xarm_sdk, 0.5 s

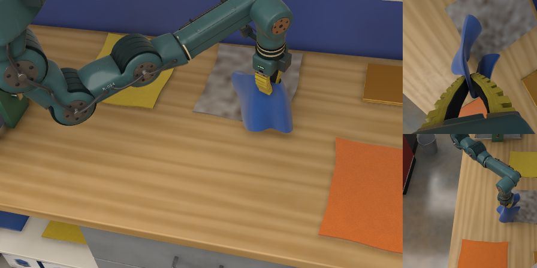R 412 327 185, -7 10 -99, 35 93 7, 3. Camera 623 -691 1175, -25 63 -74, 96 26 -10
arm.set_servo_cartesian([411.6, 327.1, 185.3, 175.7, -5.6, 159.9])
arm.set_gripper_position(24)

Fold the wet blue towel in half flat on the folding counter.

arm.set_servo_cartesian([411.8, 326.9, 188.9, 167.3, -16.7, 160.3])
arm.set_gripper_position(21)
